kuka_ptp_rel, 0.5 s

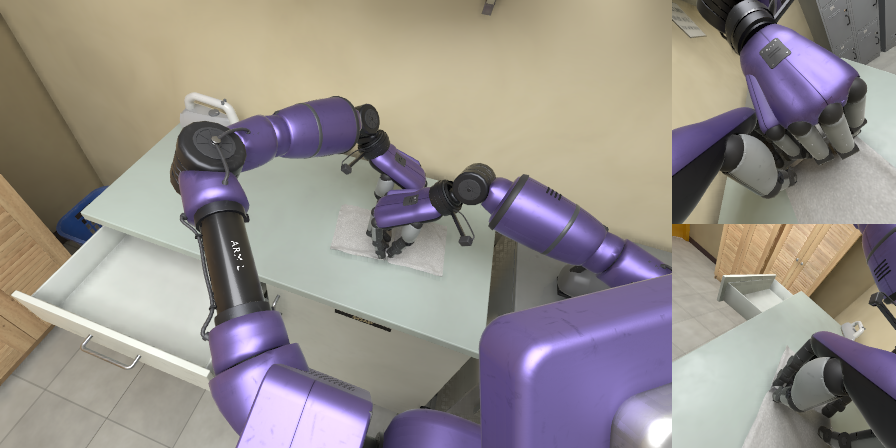R joints 91 -8 -85 65 100 -58 -27, 675 334 927, 0 2 -100, -10 99 2, 0, tips 26 71 219, 38 93 221, 7 88 220, -22 88 213, -49 91 191. L joints -65 136 55 79 147 -57 -73, 819 346 933, 0 -2 -100, -10 99 -2, 21, tips 26 -58 218, 37 -106 220, 7 -105 220, -22 -105 213, -48 -106 191. Torso joints 400. Camera 6 308 1807, 62 18 -77, 34 -94 6

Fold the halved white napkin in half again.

R: GRIP(0.3)
L: PTP_REL {A1 -0.02, A2 0.15, A3 0.03, A4 0.03, A5 0.00, A6 0.11, A7 0.13}
L: GRIP(20.4)
L: SET_thumb({thumb_x 0.4, thumb_y -0.9, thumb_z 0.0})
L: SET_index({index_x -0.2, index_y 1.9, index_z -1.1})
